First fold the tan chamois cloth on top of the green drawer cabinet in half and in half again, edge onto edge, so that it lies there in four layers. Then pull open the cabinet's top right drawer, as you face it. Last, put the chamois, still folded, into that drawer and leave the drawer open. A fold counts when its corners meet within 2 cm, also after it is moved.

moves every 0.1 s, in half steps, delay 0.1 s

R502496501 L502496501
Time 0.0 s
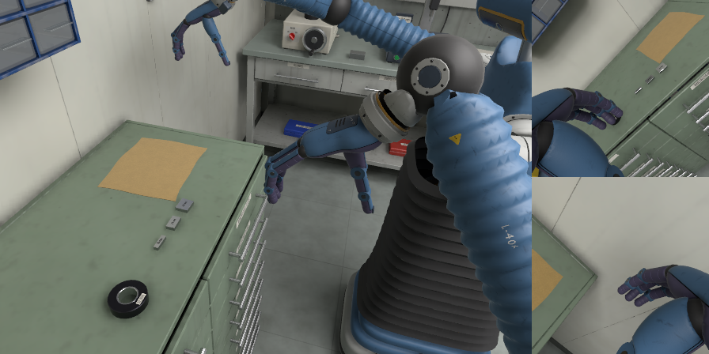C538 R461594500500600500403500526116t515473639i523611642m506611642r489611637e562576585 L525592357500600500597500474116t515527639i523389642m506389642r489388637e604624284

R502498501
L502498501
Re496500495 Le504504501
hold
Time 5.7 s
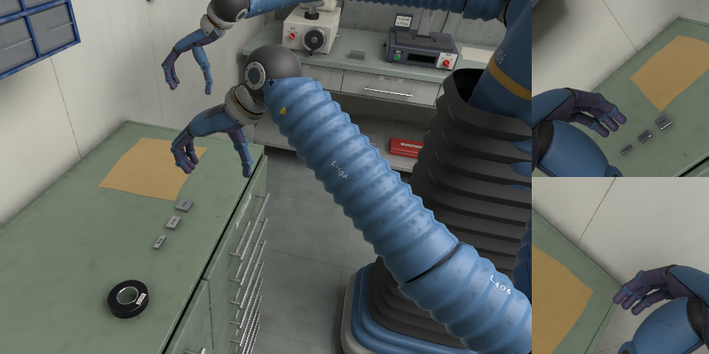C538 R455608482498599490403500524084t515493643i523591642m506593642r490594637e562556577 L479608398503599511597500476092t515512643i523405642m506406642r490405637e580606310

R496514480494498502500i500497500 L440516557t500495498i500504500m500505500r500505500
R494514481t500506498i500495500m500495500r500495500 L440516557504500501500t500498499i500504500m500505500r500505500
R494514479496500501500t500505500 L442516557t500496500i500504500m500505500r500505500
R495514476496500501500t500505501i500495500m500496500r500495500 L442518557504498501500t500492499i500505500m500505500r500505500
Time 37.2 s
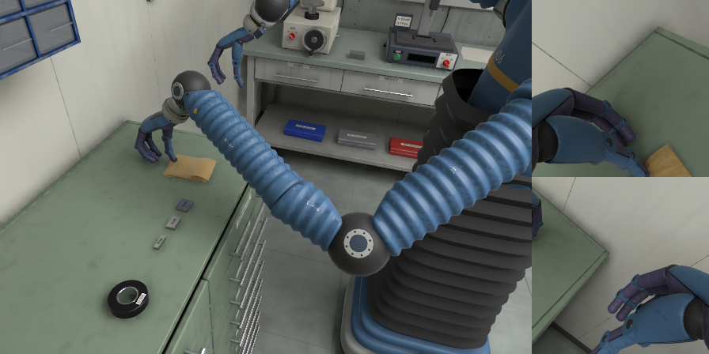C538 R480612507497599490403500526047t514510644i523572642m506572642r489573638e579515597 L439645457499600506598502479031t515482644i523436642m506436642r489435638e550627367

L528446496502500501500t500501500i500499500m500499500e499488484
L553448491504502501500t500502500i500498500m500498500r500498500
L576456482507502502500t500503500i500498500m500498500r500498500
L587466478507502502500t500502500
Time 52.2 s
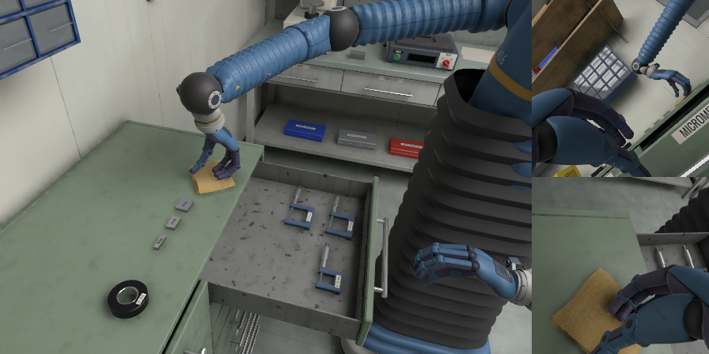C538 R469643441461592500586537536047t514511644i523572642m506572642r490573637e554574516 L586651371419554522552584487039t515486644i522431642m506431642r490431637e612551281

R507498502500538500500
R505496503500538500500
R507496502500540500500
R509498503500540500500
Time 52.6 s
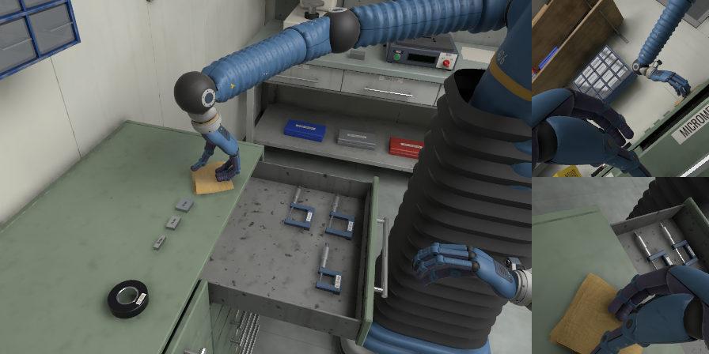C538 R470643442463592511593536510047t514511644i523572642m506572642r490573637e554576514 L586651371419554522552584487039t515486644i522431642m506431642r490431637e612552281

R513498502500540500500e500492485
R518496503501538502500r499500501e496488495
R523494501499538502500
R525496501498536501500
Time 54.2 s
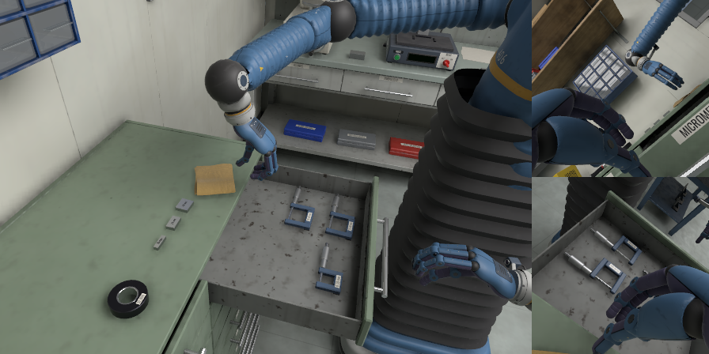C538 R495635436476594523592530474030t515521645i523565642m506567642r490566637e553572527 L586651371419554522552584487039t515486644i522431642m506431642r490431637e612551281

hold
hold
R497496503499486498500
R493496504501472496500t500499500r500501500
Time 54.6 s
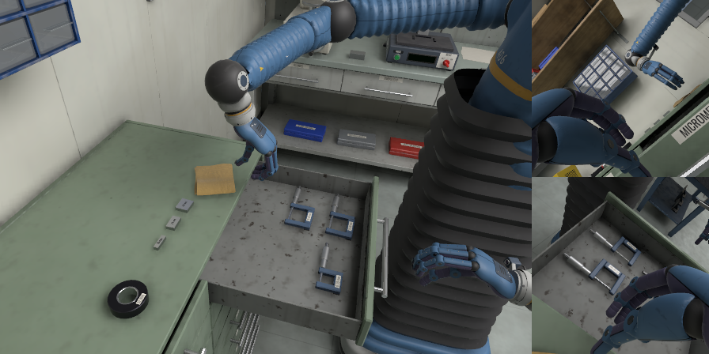C538 R495635436476595522593529478033t515518645i523566642m506566642r490566637e553572527 L586651371419554522552584487039t515486644i522431642m506431642r490431637e612551281

R491496505505466494500
R490496503505462496500
R489494505505462496500
R489492505505462496500i500501500m500501500
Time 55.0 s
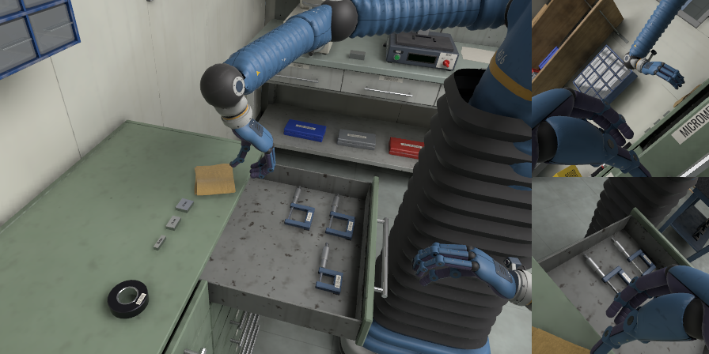C538 R492635436474595518597526501034t515517645i523566642m506566642r490567637e553570522 L586651371419554522552584487039t515486644i522431642m506431642r490431637e612551281

R489494505505460494500
R489496505505460494500
R489494505505462496500
R488494503505462496500t500499500
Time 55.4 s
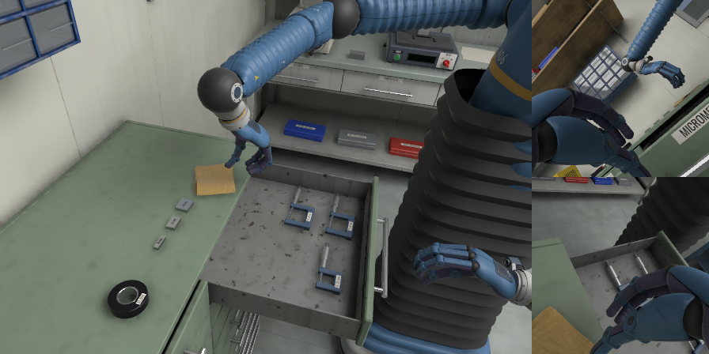C538 R489634437473595513592521532035t515517645i523566642m506566642r490567637e552565517 L586651371419554522552584487039t515486644i522431642m506431642r490431637e612552281

R488494503505462494500
R489496505505460494500t500499500i500501500m500501500r500501500
R489494505505460496500
R489494505505462496500t500499500
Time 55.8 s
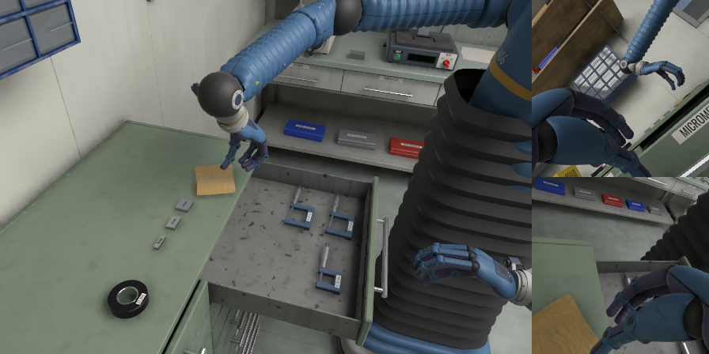C538 R486634437474596509580516558036t515516645i523567642m506567642r490568637e552562514 L586651371419554522552584487039t515486644i522431642m506431642r490431637e612552281

R490494503505462494500
R489496505505462494500r500501500
R489494505505462496500
R487494506505460496500e502502485
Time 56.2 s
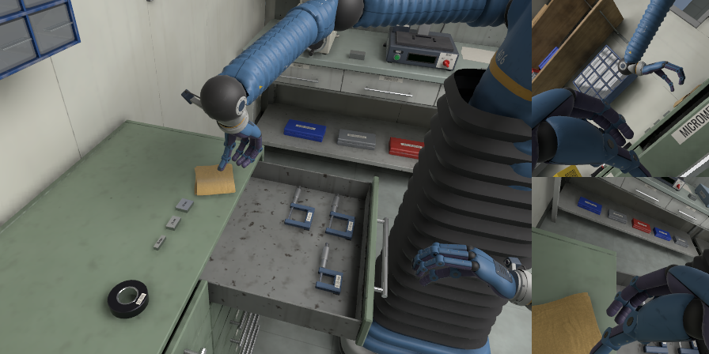C538 R483634437476597506563512576037t515515645i523567642m506567642r490569637e552559512 L586651371419554522552584487039t515486644i522431642m506431642r490431637e612552281

R488494503505460494500e503518489
R489496505505462494500t500499500i500501500m500501500
R489496505505462496500e502500493
R487494504505462496500e502510493
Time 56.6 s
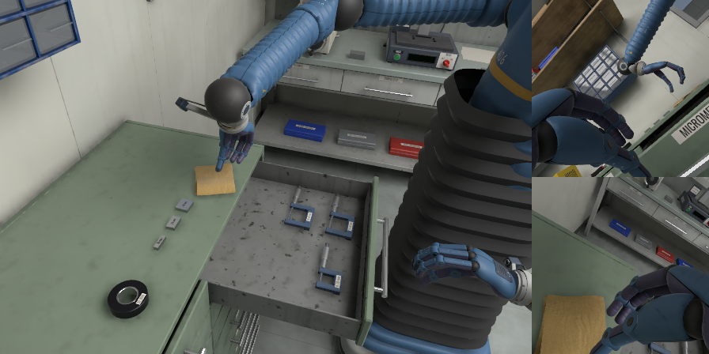C538 R480634438479598502536506593039t515514645i523568642m506568642r490569637e552559513 L586651371419554522552584487039t515486644i522431642m506431642r490431637e612551281

R488494503505462494500e503512497
R488496503505460494500m500501500r500501500e502510501
R488494503503460497500
R488498503503462497500e501508504
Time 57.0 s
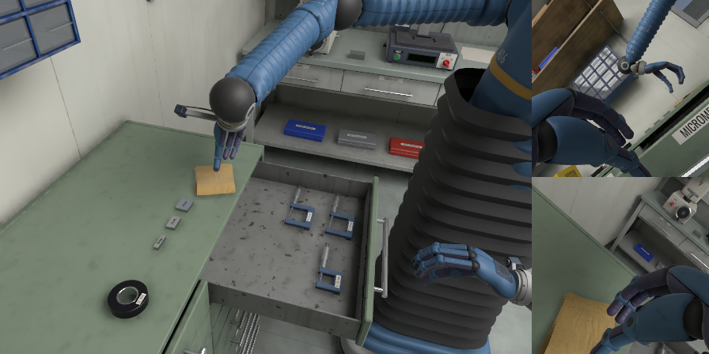C538 R477634438482598499508502600039t515514645i523568642m506569642r490570637e552560516 L586652371419554522552584487039t515486644i522431642m506431642r490431637e612552281

R488492503503466497500e501516504
R491494505503470497500e501512502
R497500503503482497500
hold
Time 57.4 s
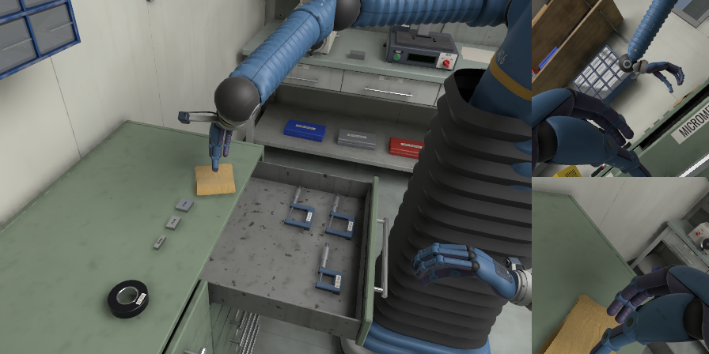C538 R475633439485599499487499599040t515514645i523568642m506569642r490570637e552561518 L586651371419554522552584487039t515486644i522431642m506431642r490431637e612552281

hold
hold
R501514512
R498534521e506540505
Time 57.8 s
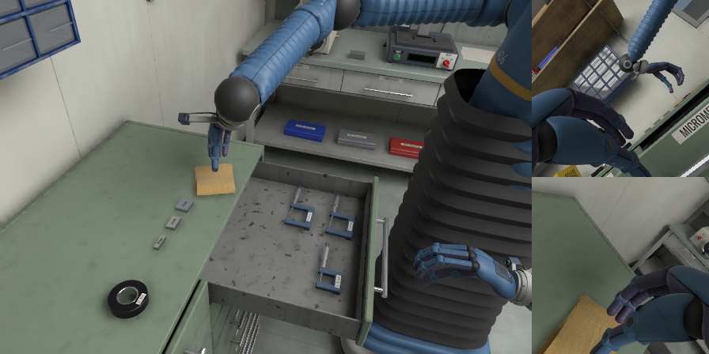C538 R475634439485599499487499599040t515514645i523568642m506569642r490570637e552561519 L586651371419554522552584487039t515486644i522431642m506431642r490431637e612551281

R500542521498500501500e505558503
R501540512e504548493
R502532506e504530484
R502526501e506524484
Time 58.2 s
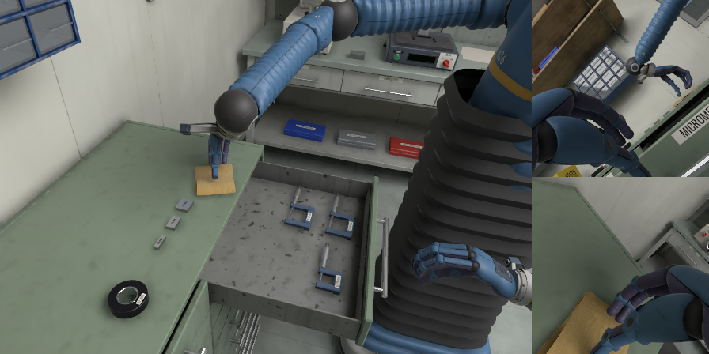C538 R474643442485599498487500599040t515514645i523568642m506569642r490570637e553569521 L586651371419554522552584487039t515486644i522431642m506431642r490431637e612551281

R502512501
hold
R506500507500512500500
R509498510500526500500t500499500
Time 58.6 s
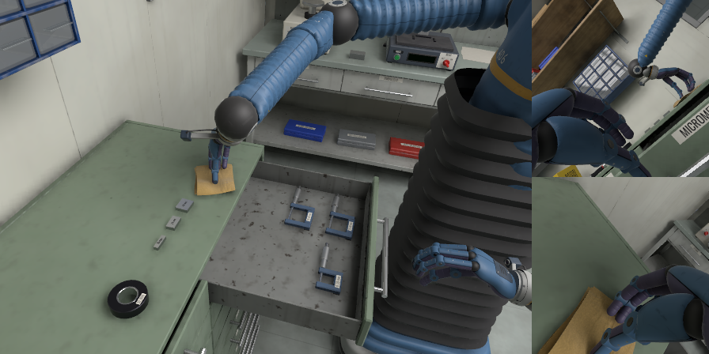C538 R474645442485599498490500599040t515514644i523568642m506569642r490570637e553572520 L587651371419554522552584487039t515486644i522431642m506431642r490431637e612552281

R510498512500534500500
R510500512502536499500
R510500512502538499500
R512498511501538502500t501502500
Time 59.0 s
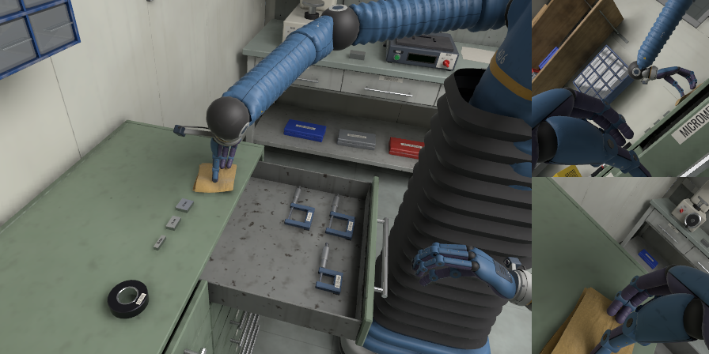C538 R476645444486599502515500599042t514512644i523568642m506569642r490570637e554575516 L586651371419554522552584487039t515486644i522431642m506431642r490431637e612551281

R510498514501538502500e504502470
R511498516500538500500t501503500e499482467
R510498514502538499500e499474463
R508496514502538499500t500502500e502476464
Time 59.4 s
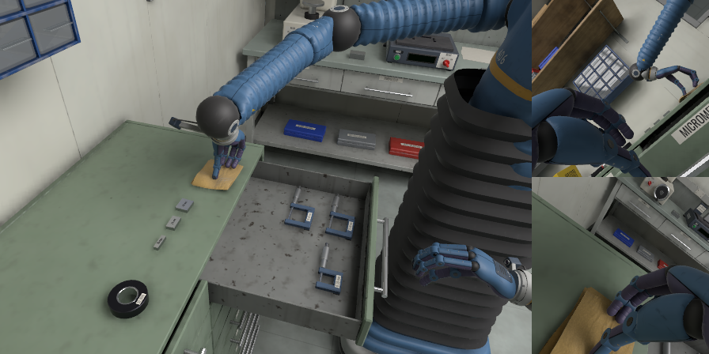C538 R477645447486599506541500591039t515514644i523568642m506569642r490570637e554572513 L586651371419554522552584487039t515486644i522431642m506431642r490431637e612551281

R510498512500538500500e499482463
R508498514500540500500m499501500e504486470
R510498514499538498500e501492468
R510498514499538498500e502496472
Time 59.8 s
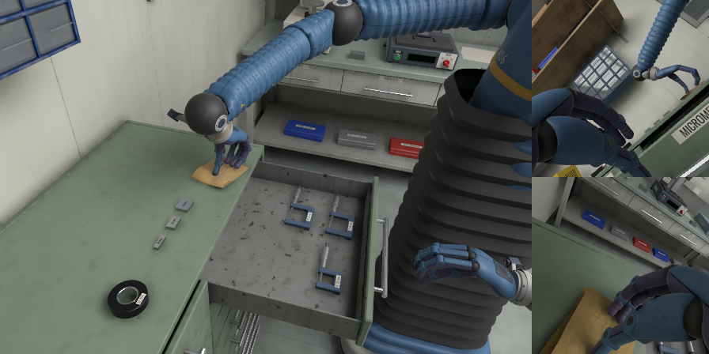C538 R479646449488599510562500578039t515515644i523568642m506569642r490570637e553568511 L586651371419554522552584487039t515486644i522431642m506431642r490431637e612552281

R510498514500538500500t499500500e501500475
R512496511500538500500m500500501e502504479
R510498507499538498500e505508476
R512498505499538498500m501500501e506512479
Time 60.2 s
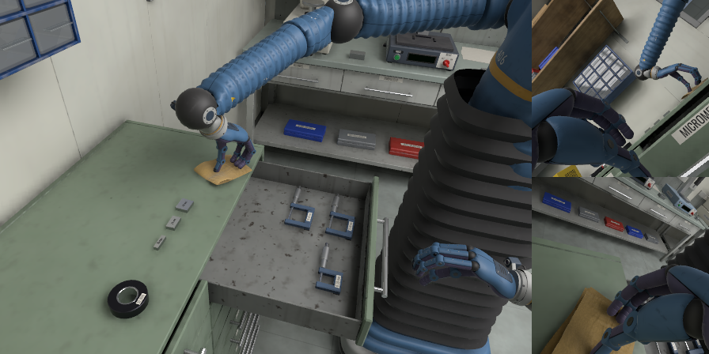C538 R481645451492599513583500555040t514514644i523568642m505569642r490570637e553567510 L586651371419554522552584487039t515486644i522431642m506431642r490431637e612551281

R512498505500536500500t501500500e503514482
R512498507500536500500
R512498505500538500500m500501500
R512500505500538500500
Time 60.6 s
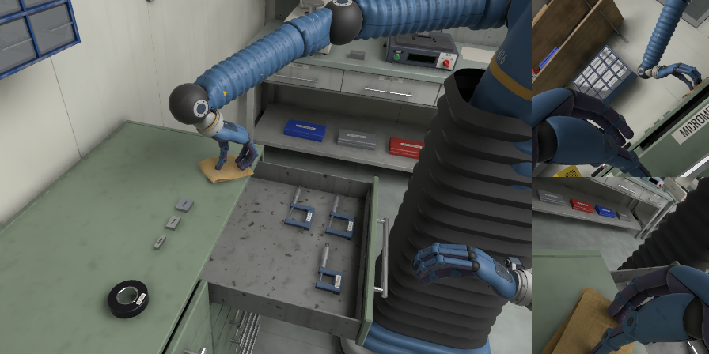C538 R482645452495599514594500534040t515514644i523568642m506569643r490570637e553568511 L586651371419554522552584487039t515486644i522431642m506431642r490431637e612551281

R512498505500538500500
R512498507499538498500
R510498507499538498500
R510498507500538500500
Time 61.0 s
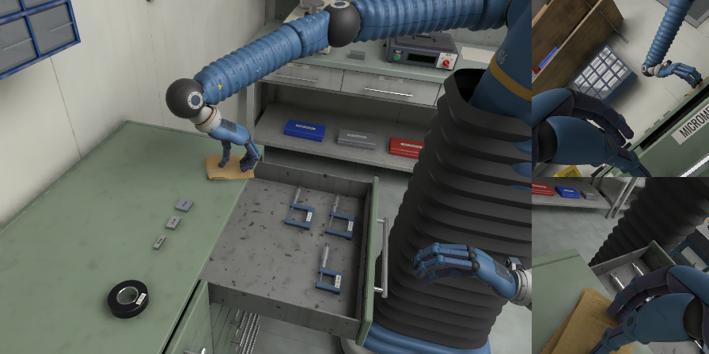C538 R485645453500599516600499504040t515514644i523568642m506569642r490570637e553571516 L586651371419554522552584487039t515486644i522431642m506431642r490431637e612552281

R512498507500538500500
R512498507498536501500
R512498505498534501500
R510496505500530500500
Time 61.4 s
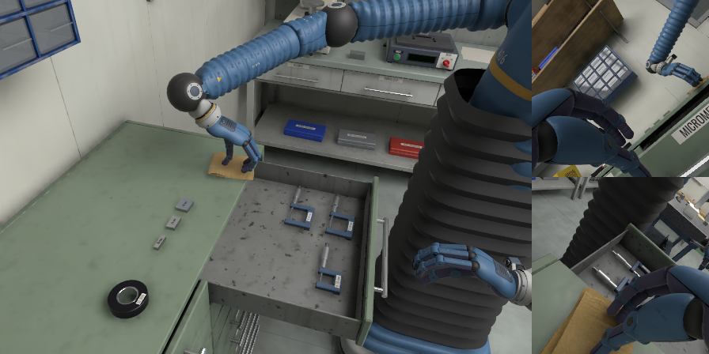C538 R487645453504599515597500478040t515514644i523568642m506569642r490570637e553574524 L586651371419554522552584487039t515486644i522431642m506431642r490431637e612551281

R507480504500520500500
R507462502499508502500t500501500m499500500r500498500
R520452496501500510500m500499500r500499500
R538454495506496521500t500502500i500498500m500498500r500499500
